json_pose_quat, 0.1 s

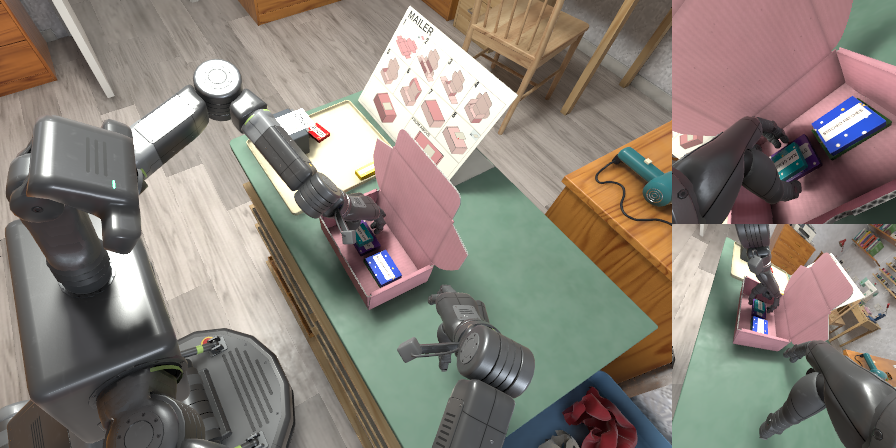R 523 -266 157, 0 0 -100, 52 86 0, 96, tips 15 -12 123, 24 106 124, 6 106 125, -10 40 67, -21 39 60. L 556 44 29, 0 0 -100, -100 5 0, 59, tips 15 -10 124, 24 -83 125, 6 -84 125, -10 -40 66, -21 -39 59. Base. Camera 241 -388 876, 27 48 -84, 87 -49 0
{"right": {"position": [0.523, -0.266, 0.157], "rotation": [0.000, -0.267, -0.964, 0.001], "gripper": 0.096, "thumb": [0.015, -0.012, 0.123], "index": [0.024, 0.106, 0.124], "middle": [0.006, 0.106, 0.125], "ring": [-0.010, 0.040, 0.067], "little": [-0.021, 0.039, 0.060]}, "left": {"position": [0.556, 0.044, 0.029], "rotation": [0.001, -0.691, 0.723, 0.001], "gripper": 0.059, "thumb": [0.015, -0.010, 0.124], "index": [0.024, -0.083, 0.125], "middle": [0.006, -0.084, 0.125], "ring": [-0.010, -0.040, 0.066], "little": [-0.021, -0.039, 0.059]}, "base": [0.000, 0.000, 0.000]}

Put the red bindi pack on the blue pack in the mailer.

{"right": {"position": [0.523, -0.266, 0.156], "thumb": [0.015, -0.012, 0.122], "index": [0.024, 0.105, 0.124], "little": [-0.021, 0.038, 0.060]}, "left": {"position": [0.556, 0.045, 0.050], "gripper": 0.058}}
